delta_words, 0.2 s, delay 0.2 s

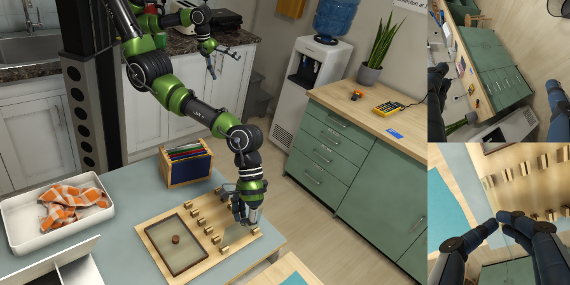R 158 661 535, 0 100 0, -39 0 92, 0, tips 0 -8 145, 12 5 144, -12 11 147. L 115 541 1265, 75 61 -27, -57 79 20, 126, tips 0 75 145, 12 -74 147, -12 -74 147. Base. Camera 779, 7 60 79, 99 -12 0

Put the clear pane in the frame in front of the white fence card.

R left 11 up 41 away 39 cw 2 tipleft 1t500511495i500489494m500494497 L right 0 tipaway 0i500500500m500500500 B500500500
